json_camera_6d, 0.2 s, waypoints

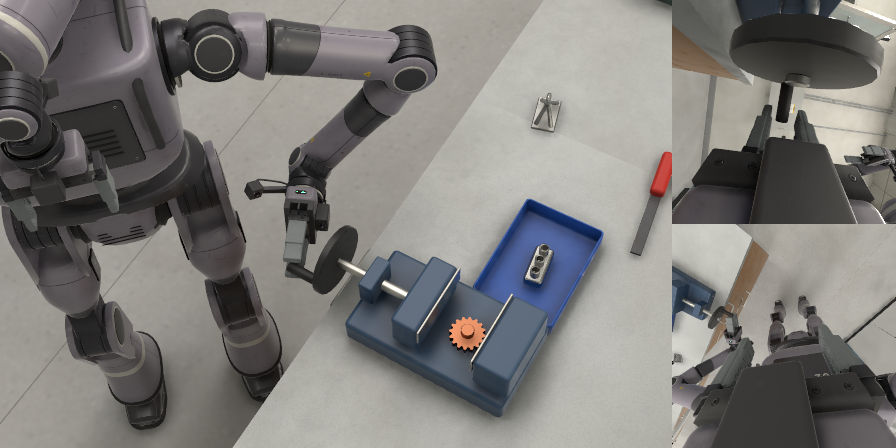R -335 -20 1298, 9 52 85, -97 23 -4, 94. L -68 62 1655, -11 79 -60, -3 -61 -80, 34. Camera 1507, -9 -52 -85
{"right": {"position": [-0.335, -0.020, 1.298], "rotation": [0.214, 0.822, -0.527, -0.973, 0.228, -0.040], "gripper": 0.094}, "left": {"position": [-0.068, 0.062, 1.655], "rotation": [0.993, 0.074, -0.092, -0.028, -0.605, -0.796], "gripper": 0.034}}

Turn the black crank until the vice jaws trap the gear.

{"right": {"position": [-0.335, -0.020, 1.298], "rotation": [0.214, 0.822, -0.527, -0.973, 0.228, -0.040], "gripper": 0.094}, "left": {"position": [-0.070, 0.072, 1.647], "rotation": [0.993, 0.076, -0.092, -0.028, -0.600, -0.799], "gripper": 0.034}}
